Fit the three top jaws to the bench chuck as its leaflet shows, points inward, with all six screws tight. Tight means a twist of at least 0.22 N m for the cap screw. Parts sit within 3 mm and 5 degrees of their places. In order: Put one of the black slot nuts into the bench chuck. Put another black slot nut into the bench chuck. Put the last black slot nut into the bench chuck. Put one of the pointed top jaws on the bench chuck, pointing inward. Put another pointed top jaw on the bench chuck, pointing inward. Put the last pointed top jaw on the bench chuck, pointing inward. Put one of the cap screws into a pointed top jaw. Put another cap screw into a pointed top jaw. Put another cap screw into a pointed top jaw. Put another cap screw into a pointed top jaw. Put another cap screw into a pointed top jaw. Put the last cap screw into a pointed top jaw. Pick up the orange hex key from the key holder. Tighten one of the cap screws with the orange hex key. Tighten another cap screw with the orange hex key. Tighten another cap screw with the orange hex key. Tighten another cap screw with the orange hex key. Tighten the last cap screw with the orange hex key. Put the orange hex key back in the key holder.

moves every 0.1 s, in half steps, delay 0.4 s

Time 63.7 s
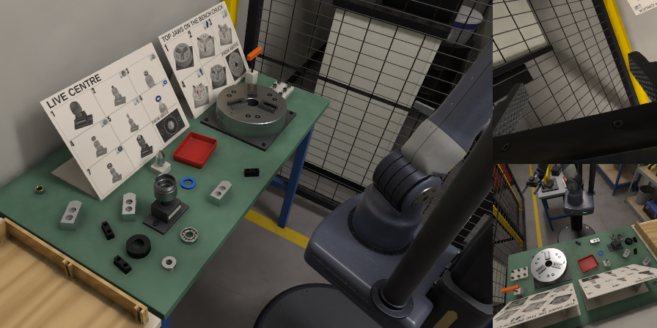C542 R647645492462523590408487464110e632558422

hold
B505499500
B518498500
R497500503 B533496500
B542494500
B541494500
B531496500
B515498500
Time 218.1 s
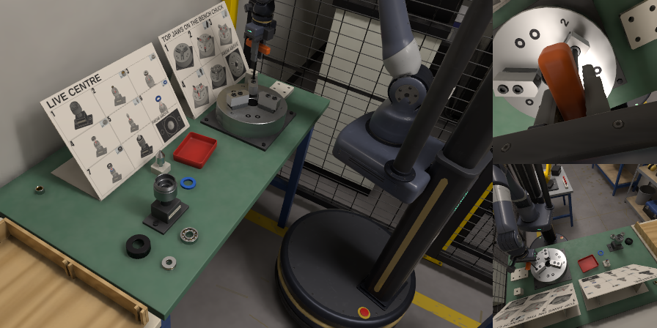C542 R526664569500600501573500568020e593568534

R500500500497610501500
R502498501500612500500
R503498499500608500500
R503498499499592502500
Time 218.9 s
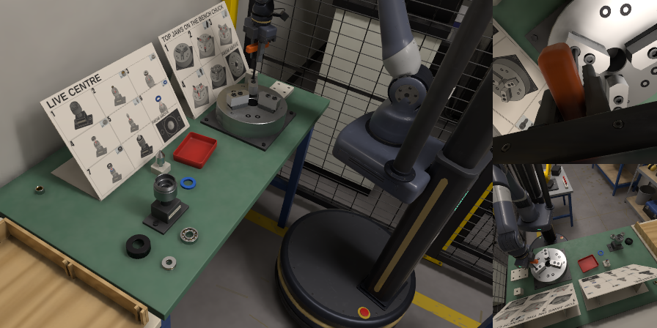C542 R526664569500600501559501420020e593568534

R503486499500488500500
R503474499500468500500
R503472499500432500500
R503484499500400500500
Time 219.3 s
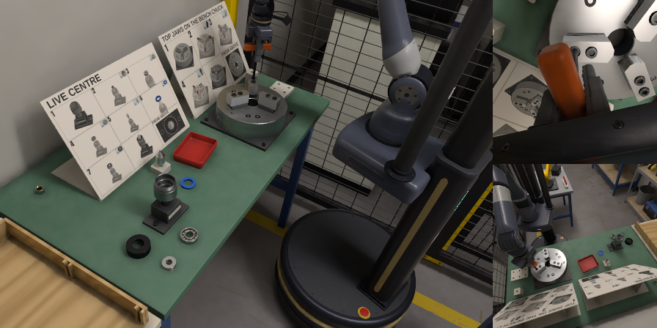C542 R526664569499600501531501405020e593568534

R503494497500388500500
R503498497500386500500
R502498494500384500500
R502498492500386500500
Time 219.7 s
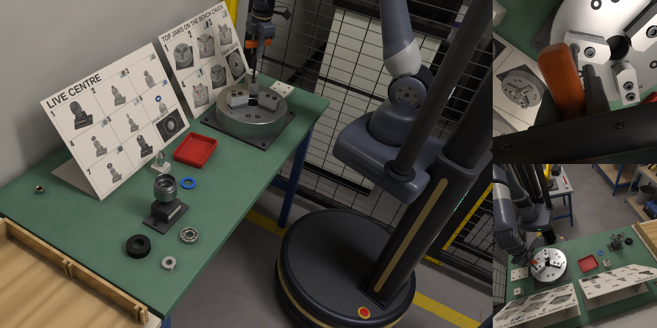C542 R526661569499600501556501417020e594567534

R504498493500386500500
R504498493500386500500
R502498492500386500500
R502498492500384500500
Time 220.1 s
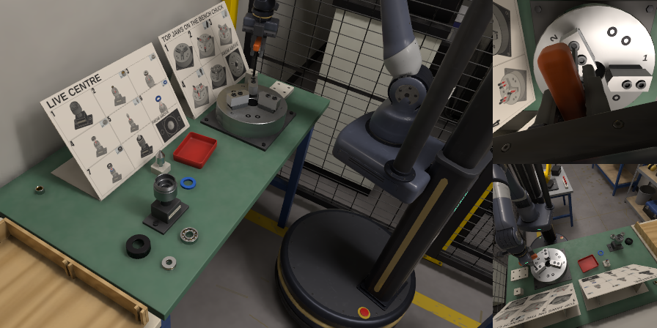C542 R526660568499600501599501489020e595567533

R502498492500384500500
R502498492500384500500
R502498492500384500500
R502498492500386500500
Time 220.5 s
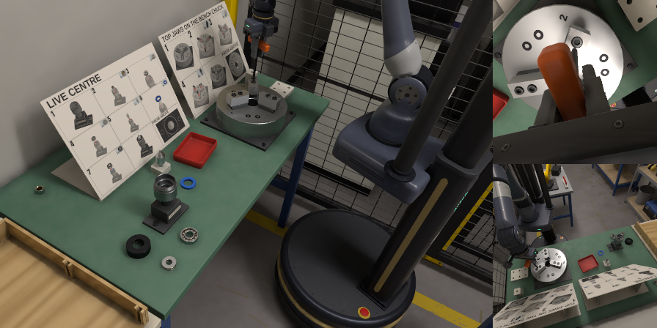C542 R526660567499600500572500569020e595566532

R502498494500386500500
R501498496500386500500
R503498497500384500500
R503498497500386500500
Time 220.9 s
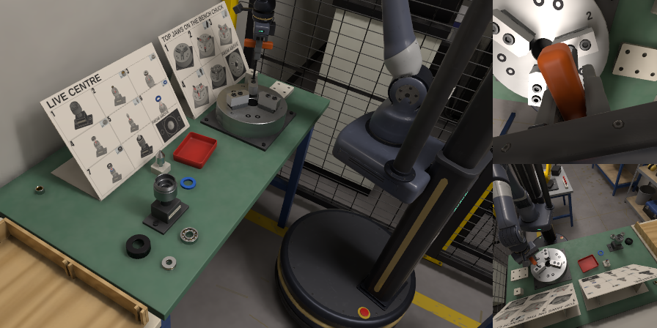C542 R526660565500600500493500600020e595566532

R501498496499386502500
R501498498499386502500
R503500499502386501500
R502502501502394501500
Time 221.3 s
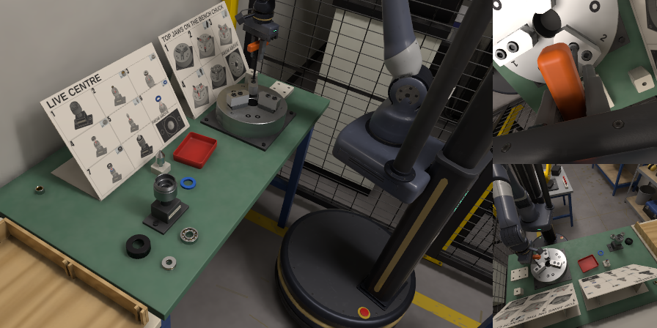C542 R526660564500600500418500558020e595566531

R502500501500434500500
R502498501499476502500
hold
R503498499500500500500
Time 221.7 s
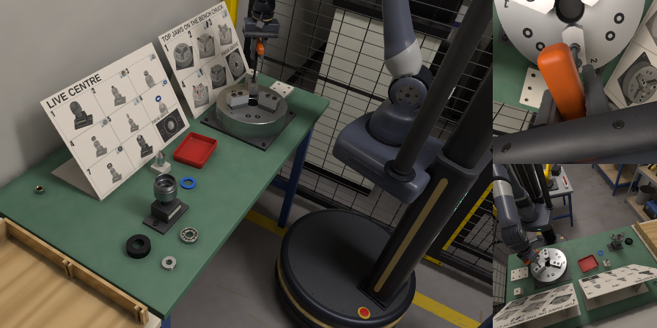C542 R526660563500600500403500474020e595566531

hold
hold
R502500501500502500500
R502504501500506500500
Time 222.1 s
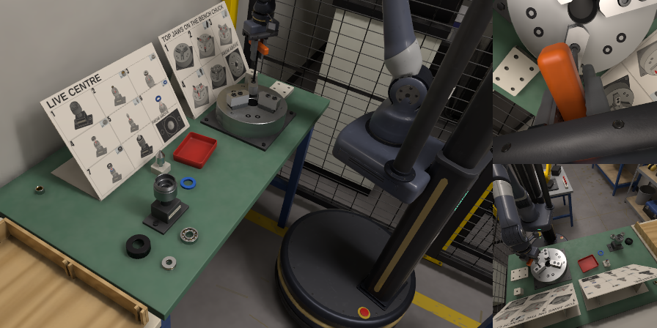C542 R526661563499600500415499447020e595566531

R502508501500508500500
R503508499500516500500
R504506499500554500500
R504502501500594500500
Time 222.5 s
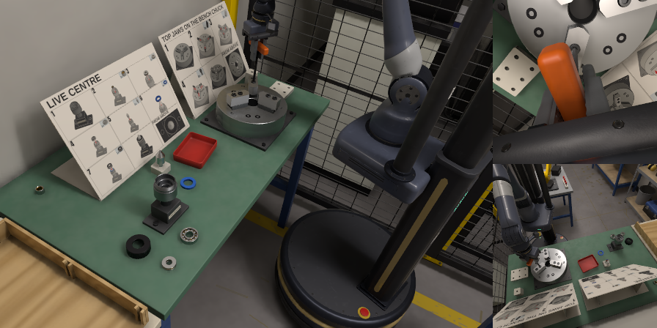C542 R526661563500600500415500447020e595566531

R504500499500612500500
R503500499500616500500
R503500499498614499500
R503500499498616499500
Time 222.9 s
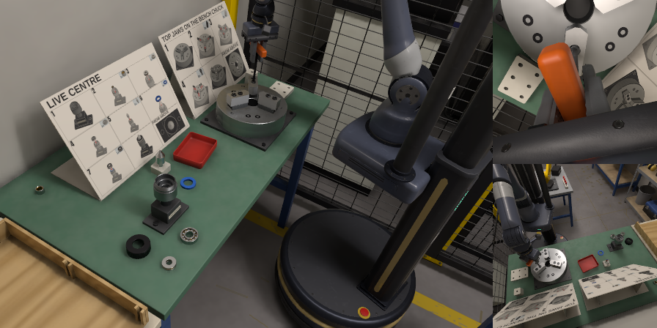C542 R526663563500600501406500467020e595566531

R503500499500616500500
R503500499500614500500
R503500499499616502500
R503500499499616502500
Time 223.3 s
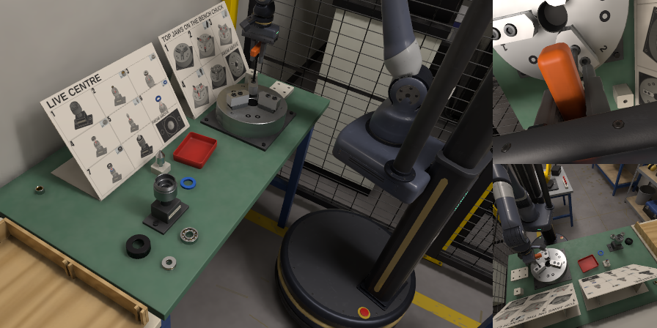C542 R526663563500600501414500551020e594566531

R503500499497618501500
R503500499497616501500
R501500498500616500500
R501500498500616500500
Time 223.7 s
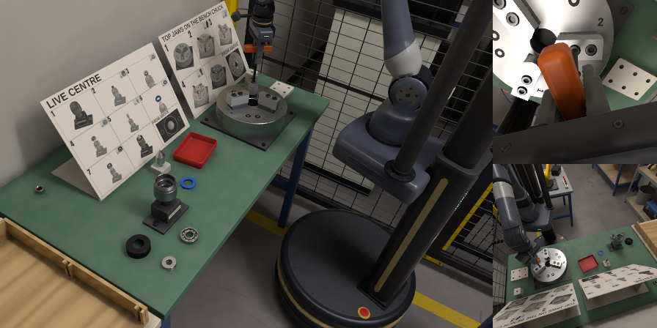C542 R526663563500600501484499599020e595566531

R500500500499616502500
R502500501499616502500
R500500500499614502500
R500500500500616500500
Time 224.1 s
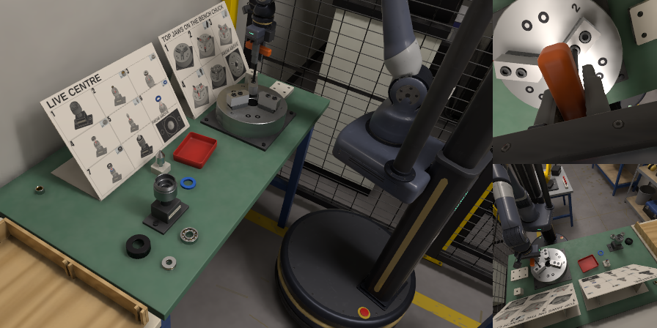C542 R526663563500600501567500574020e595566531

R500500500500618500500
R502500501499618502500
R502498501499616502500
R502498501500616500500
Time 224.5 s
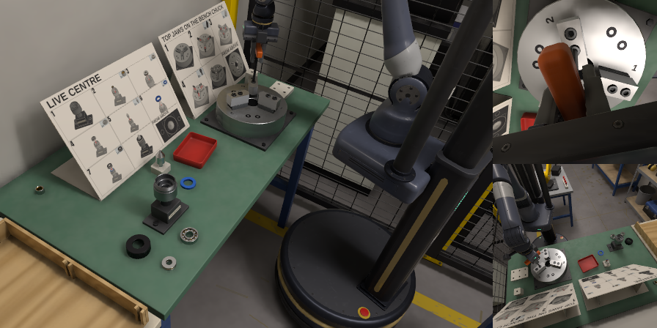C542 R526663563500600500600500496020e595566531

R502498501500616500500
R502498501500606500500
R502498501500566500500
hold
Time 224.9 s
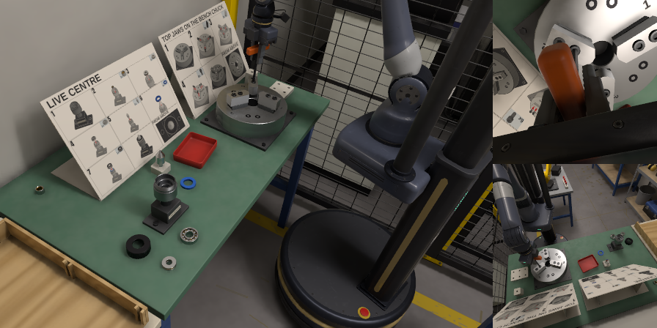C542 R526663563499600500559500420020e594567531

hold
hold
R503490499500486500500
R503484499500464500500
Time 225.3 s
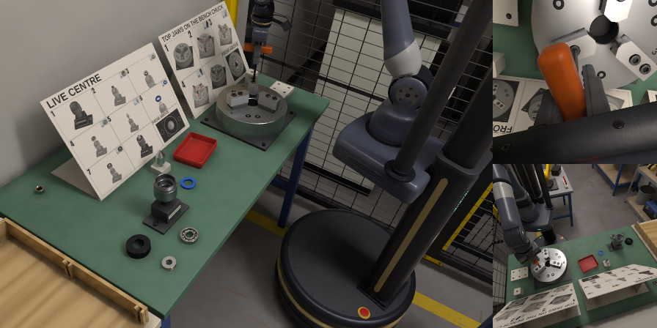C542 R526663563500600500491500400020e594567531

R503486499500430500500
R502494501499402502500
R502498501499390502500
R504498499500386500500
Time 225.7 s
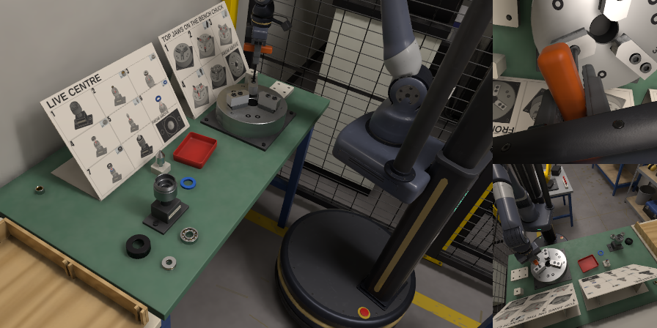C542 R526662563500600500494500400020e594567531

R503498499500384500500
R503498499500388500500
R502498501500388500500
R504498501500386500500
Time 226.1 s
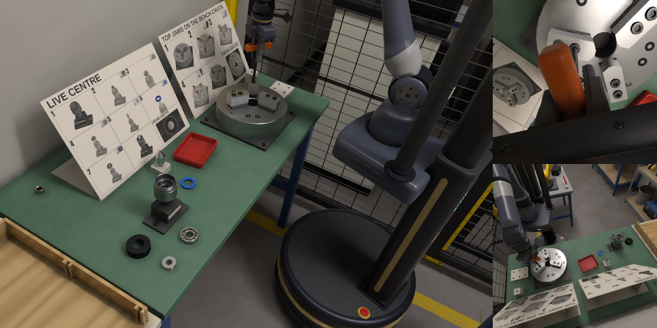C542 R526661563499600500557501418020e595566531

R504498501500386500500
R504498499500386500500
R503498499500386500500
R502498501500386500500
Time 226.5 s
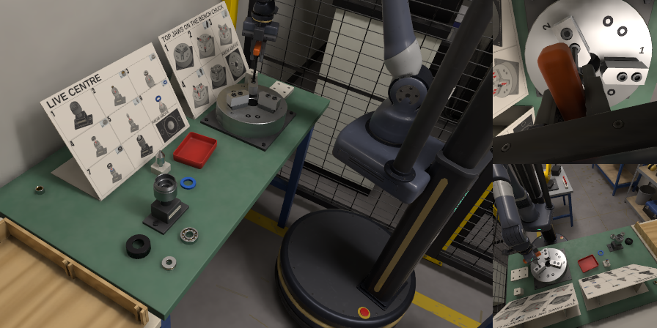C542 R526661563500600500600500491020e595566531

R502498501500386500500
R504498501500388500500
R504498501500386500500
R502498501500384500500
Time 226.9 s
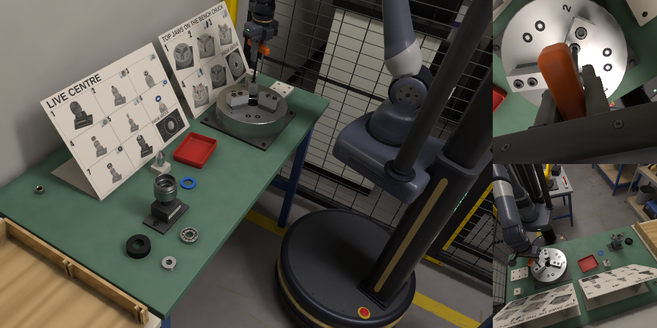C542 R526661563500600500571500571020e595566531

R502498501500386500500
R502498501500386500500
R502498501500384500500
R502498501500386500500
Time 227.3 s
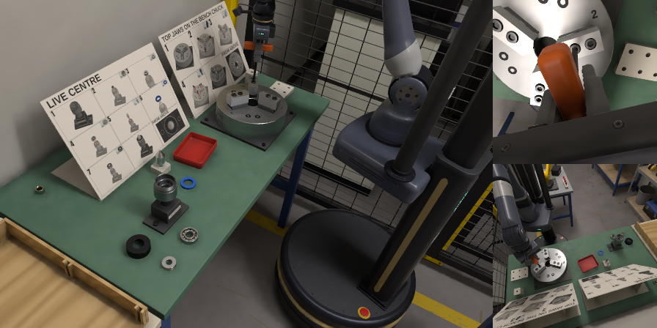C542 R526661563500600500491500600020e595566531

R502498501500384500500
R502498501500386500500
R502498501500386500500
R502498501499394502500
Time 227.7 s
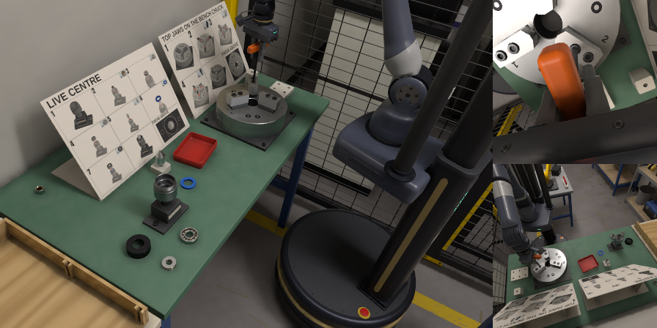C542 R526661563500600500418500557020e595566531

R502498501499432502500
R502498501500478500500
hold
hold
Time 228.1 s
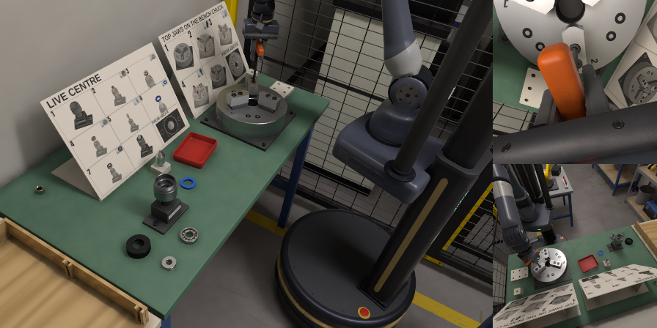C542 R526661563500600501403500474020e595566531

R503500499500502500500
R503502499500506500500
R503506499499508502500
R502508501499518502500
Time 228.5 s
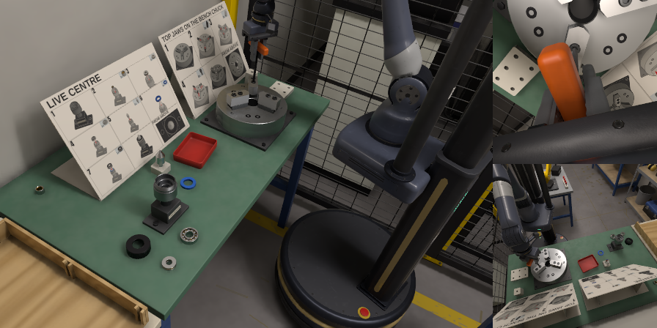C542 R526661563500600500415500447020e595566531

R504506501500556500500
R502504501500594500500
R503500499500610500500
R503500499500614500500
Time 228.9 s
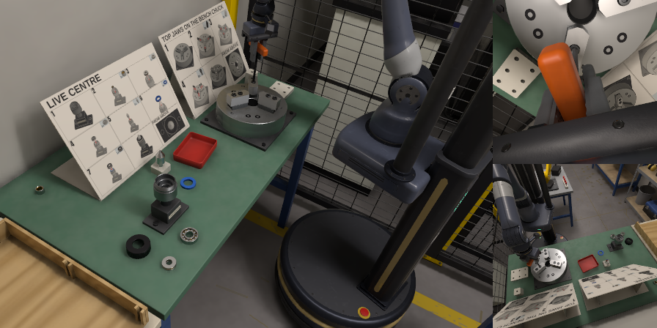C542 R526662563499600500414500450020e595566531

R503500499499616502500
R503500499499616502500
R503500499497616501500
R503500499498616499500
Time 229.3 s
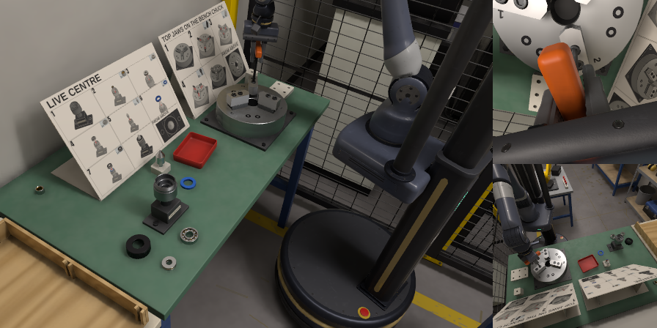C542 R526663563500600501400500509020e594567531

R503500499498616499500
R503500499500618500500
R503500499499616502500
R503500499499616502500
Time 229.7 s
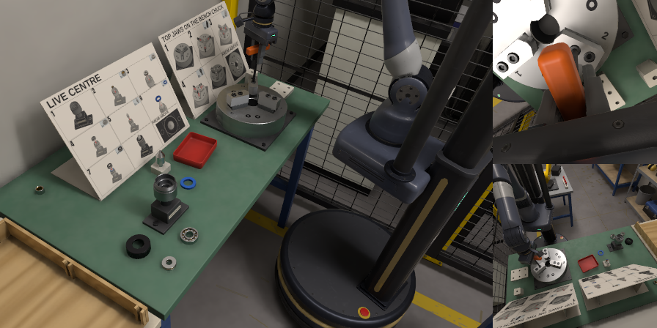C542 R526663563499600501443499582020e595566531

R500500500497616501500
R500500500498618499500
R501500498500614500500
R501500498500616500500
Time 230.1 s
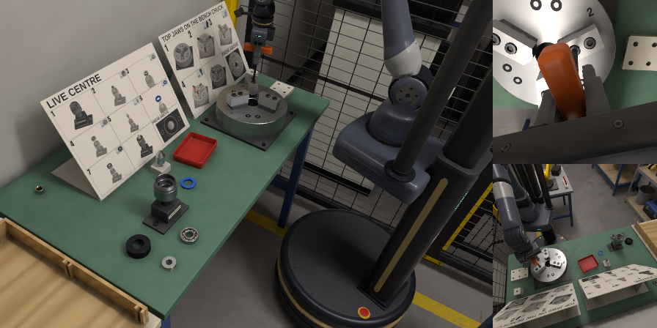C542 R526663563500600501528499596020e595566531

R502500501499616502500
R502500501499616502500
R500500500500614500500
R500500500500616500500
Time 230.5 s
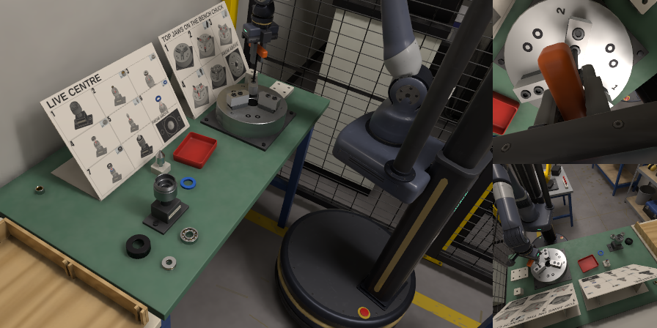C542 R526663563500600500592500538020e594567531

R502500501499616502500
R502500501499616502500
R502500501500616500500
R502500501500608500500
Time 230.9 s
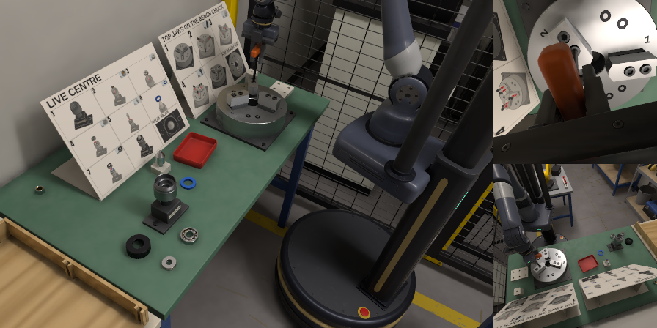C542 R526663563500600500588500453020e594567531

R502498501500568500500
R502498501500524500500
hold
hold
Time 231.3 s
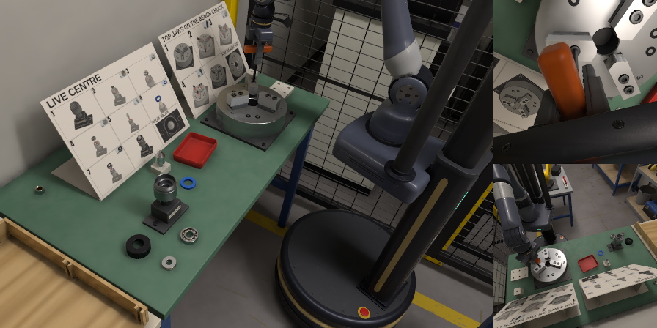C542 R526663563499600500520500402020e594567532

R503492499500484500500
R503484499500464500500
R503486499500430500500
R503494499500402500500
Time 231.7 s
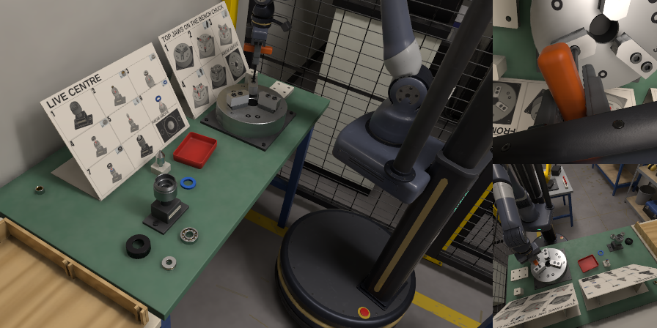C542 R526663563500600500490500401020e594567532

R503498499499388502500
R503498499499386502500
R504498501500386500500
R504498501500384500500
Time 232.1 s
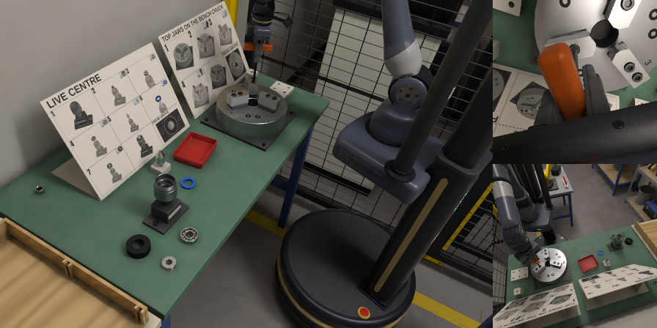C542 R526661563500600500519500402020e595566531

R503498499500386500500
R503498499500386500500
R502498501500386500500
R504498501500386500500
